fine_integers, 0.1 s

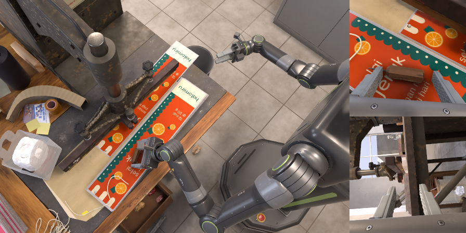R 590 -132 751, 41 91 0, 0 0 -100, 40. L 532 453 791, 55 34 -76, 52 -86 0, 85. Camera 250 590 1970, 22 -28 -93, -74 -68 3
58972,-13239,75107,-15501,3252,-3296,3964,53181,45346,79069,-26835,-7439,-9838,8484

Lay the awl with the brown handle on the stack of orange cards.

58948,-13235,75106,-15503,3251,-3294,3964,52729,45132,80255,-26835,-7440,-9846,8484
